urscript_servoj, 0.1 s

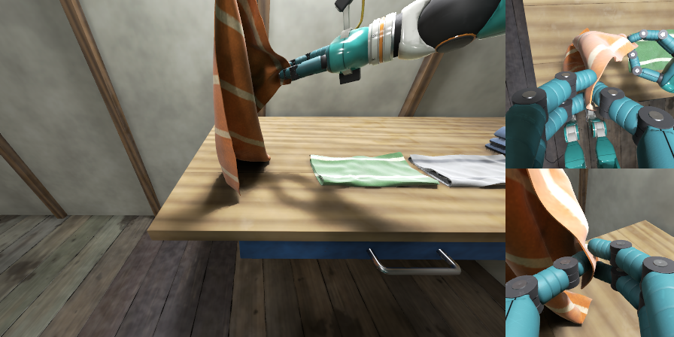R joints 84 64 -87 96 25 4 147, 607 -72 1048, 57 77 -29, 82 -55 15, 0, tips 0 -6 143, 12 6 145, -12 7 145. L joints 108 37 -54 63 -91 101 -44, 562 46 1220, 24 -17 -96, -13 -98 14, 0, tips 0 6 146, 12 -2 147, -12 -5 147. Torso joints 488. Base. Head 0 32. Camera 198 0 1067, 85 0 -53, 0 -100 0
servoj([1.4623, 1.1120, -1.5157, 1.6828, 0.4389, 0.0663, 2.5593]) # right
rq_move(255) # right
set_thumb([0.000, -0.006, 0.143]) # right
set_index([0.012, 0.006, 0.145]) # right
set_middle([-0.012, 0.007, 0.145]) # right
servoj([1.8934, 0.6377, -0.9494, 1.1061, -1.5815, 1.7622, -0.7766]) # left
rq_move(255) # left
set_thumb([0.000, 0.006, 0.146]) # left
set_index([0.012, -0.002, 0.147]) # left
set_middle([-0.012, -0.005, 0.147]) # left
set_torso([0.488])
set_base([0.000, 0.000, 0.0000])
set_head([-0.0014, 0.5581])

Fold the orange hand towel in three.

servoj([1.6236, 1.1636, -1.6321, 1.7808, 0.4831, -0.0735, 2.5856]) # right
set_thumb([0.000, 0.002, 0.140]) # right
set_index([0.012, 0.000, 0.143]) # right
set_middle([-0.012, 0.001, 0.142]) # right
servoj([1.8996, 0.6559, -0.9388, 1.0986, -1.5682, 1.7721, -0.9463]) # left
set_thumb([0.000, -0.009, 0.138]) # left
set_index([0.012, 0.009, 0.141]) # left
set_middle([-0.012, 0.006, 0.141]) # left
set_head([-0.0015, 0.5564])
